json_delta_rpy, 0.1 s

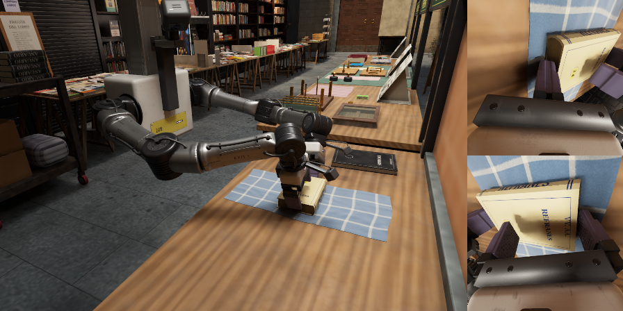R 710 -154 47, 8 34 -94, 10 -94 -34, 94. L 702 -19 25, 15 -56 -81, -2 -83 56, 0. Camera 949 -854 472, -50 77 -40, 85 53 -3

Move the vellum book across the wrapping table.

{"right": {"position": {"x": 0.3, "y": -1.8, "z": 1.2}}, "left": {"position": {"x": -0.2, "y": 1.6, "z": 1.2}}}
